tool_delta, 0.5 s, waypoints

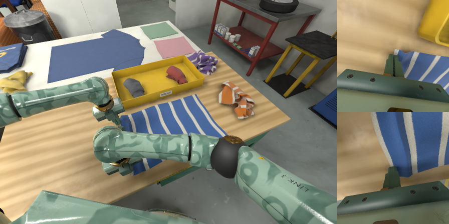R -139 542 163, 3 100 1, 92 -3 39, 0. L -230 542 368, 8 100 4, 91 -9 41, 2. Base. Head 10 52. Camera 1406, 0 79 62, 100 0 0

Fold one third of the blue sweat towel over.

R500504493502501500536 L500503493506501500534 B500500500
